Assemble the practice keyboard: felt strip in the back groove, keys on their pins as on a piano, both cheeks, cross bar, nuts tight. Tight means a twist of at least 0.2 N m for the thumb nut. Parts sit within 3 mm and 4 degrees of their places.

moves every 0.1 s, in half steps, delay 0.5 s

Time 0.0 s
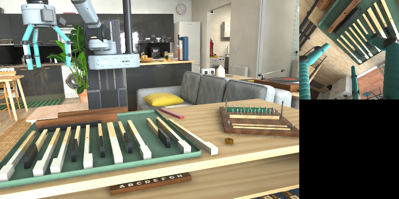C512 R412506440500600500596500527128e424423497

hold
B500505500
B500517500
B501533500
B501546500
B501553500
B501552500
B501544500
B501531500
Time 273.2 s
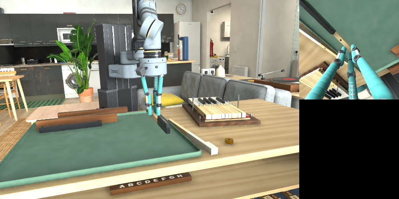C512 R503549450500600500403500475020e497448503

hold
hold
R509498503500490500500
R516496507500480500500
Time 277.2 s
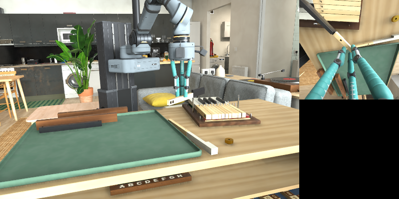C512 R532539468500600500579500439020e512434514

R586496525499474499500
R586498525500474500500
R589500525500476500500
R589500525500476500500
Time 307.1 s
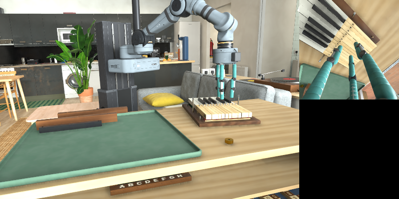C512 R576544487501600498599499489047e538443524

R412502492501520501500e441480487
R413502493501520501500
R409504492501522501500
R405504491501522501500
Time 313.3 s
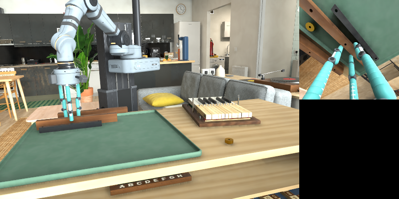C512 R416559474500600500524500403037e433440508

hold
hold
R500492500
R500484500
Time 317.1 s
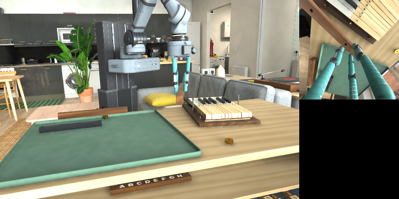C512 R537536489499600500599501484036e510424525

R585498514499490499500
R585496511499488499500
R584498510500488497500
R584500510500490497500
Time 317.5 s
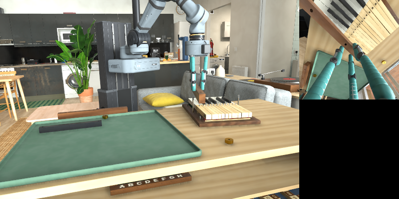C512 R556536492499600500600501493036e523429527

R575500510499492499500
R563502509
R553502508
R546502507
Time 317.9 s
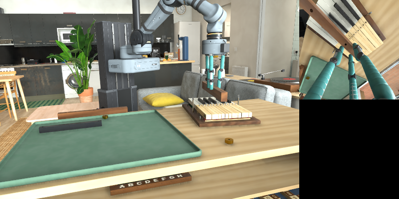C512 R575536494500600500600500502036e535435528

R535500503
R524500501
hold
hold
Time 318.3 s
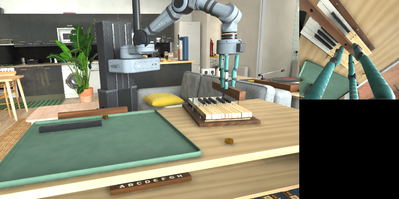C512 R589536496500600500600500505036e545444530

R500498500
hold
hold
hold
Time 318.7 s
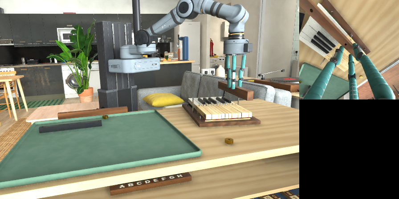C512 R595537496500600499600500505036e549448531

R503500500
R508502500
R514502499
R517502502
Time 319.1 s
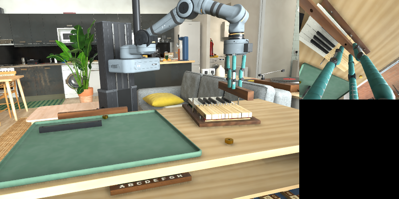C512 R595537496500600499600500505036e549448531

R519502504
R518502501
R513504498
R508504500
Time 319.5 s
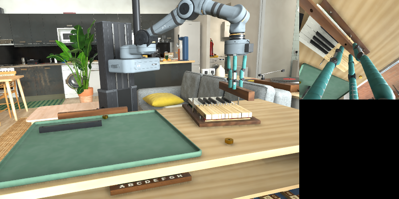C512 R596537496500600499600500505036e550450531

R506502500
R506500500
hold
hold
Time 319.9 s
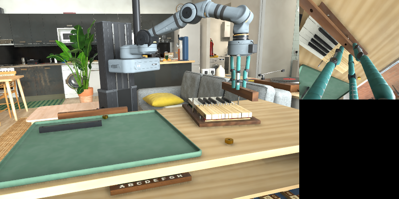C512 R600538496500600499600500505036e553454531

hold
hold
R500500500
hold
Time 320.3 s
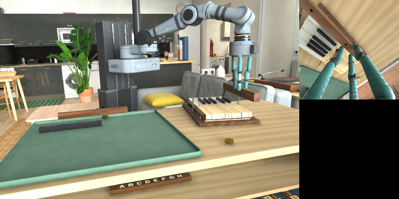C512 R601538496500600499600500505036e554456531

hold
hold
hold
R501500501
R501502501503500500500
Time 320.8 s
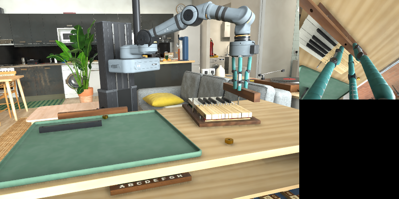C512 R601539496500600499600500505036e554456531

hold
R500504500
R500504500
R501504501
R501504501
R501504501
R501504501
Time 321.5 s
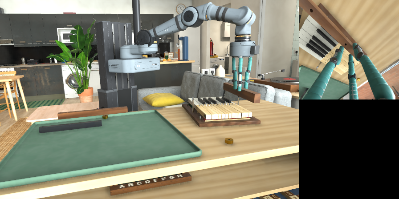C512 R602539496500600500600500505036e554458531

R501504501
R501504501
hold
R501500499
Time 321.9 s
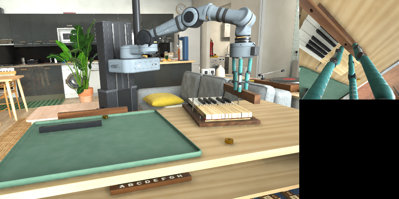C512 R602541496500600500600500505036e555458531

hold
hold
hold
R501500499
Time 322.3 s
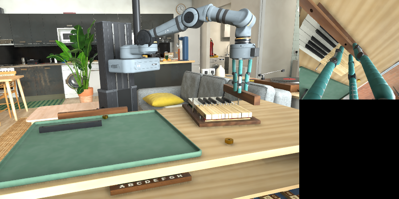C512 R602542497500600500600500505036e555459531

R501502499
R500504500
R499508499
R499510499
R497514500
R499520501
